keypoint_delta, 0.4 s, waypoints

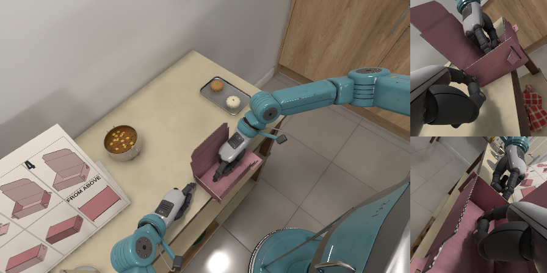R 35 691 298, -11 99 -8, -80 -13 -59, 0, tips 32 78 95, 29 110 121, 5 40 64. L -104 681 175, 10 97 23, -34 25 -91, 0, tips 32 -78 94, 28 -110 121, 6 -41 64. Base. Camera 1511, -5 86 51, 100 5 0

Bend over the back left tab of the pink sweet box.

R500510499508501507508503507t500500500i498485504m500500500 L510500502500500500500500500t500500500i501499500m500500500 B500500500
